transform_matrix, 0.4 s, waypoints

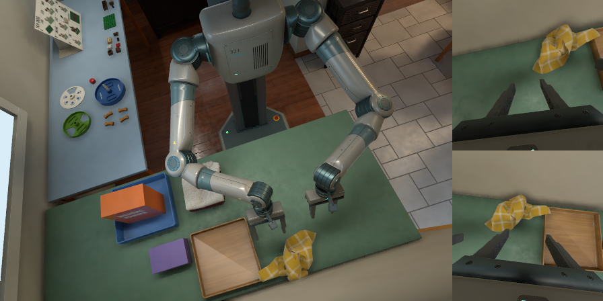R 775 -116 180, 42 0 -91, 1 -100 0, 100. L 747 112 154, 33 -1 -94, 0 -100 1, 68. Base. Camera 843 -139 1244, -40 -6 -91, 23 96 -16
right matrix: 0.907 0.008 0.421 0.775 0.007 -1.000 0.003 -0.116 0.421 0.000 -0.907 0.180; gripper: 0.100
left matrix: 0.944 -0.003 0.329 0.747 0.001 -1.000 -0.011 0.112 0.329 0.011 -0.944 0.154; gripper: 0.068
base: 0.000 0.000 0.000

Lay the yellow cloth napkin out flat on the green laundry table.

left matrix: 0.960 -0.022 0.279 0.779 0.003 -0.996 -0.088 0.098 0.280 0.085 -0.956 0.114; gripper: 0.048
